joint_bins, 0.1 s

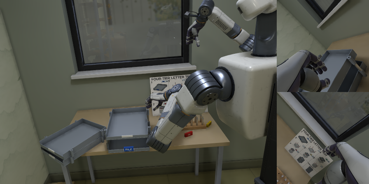R joints 95 12 -50 81 51 -112 50, 608 -47 553, 0 0 -100, 100 0 0, 96, tips 15 -12 123, 21 106 124, 4 106 125, -13 107 122, -28 104 102. L joints 27 21 -38 108 -29 -99 63, 586 239 201, 29 33 -90, -71 -55 -44, 19, tips 15 -30 125, 21 -64 126, 4 -64 125, -13 -64 122, -28 -66 110. Torso joints 755. Base. Camera -529 611 761, 90 -24 -36, -28 -96 -8

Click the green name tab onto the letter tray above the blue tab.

128 128 128 128 128 128 128 255 128 128 128 128 128 128 128 128 128 128 128 128 128 128 128 128 128 128 128 128 128 128 52 128 129 128 128 126 128 128 128 128 128 128 128 128 128 128 128 128 128 128
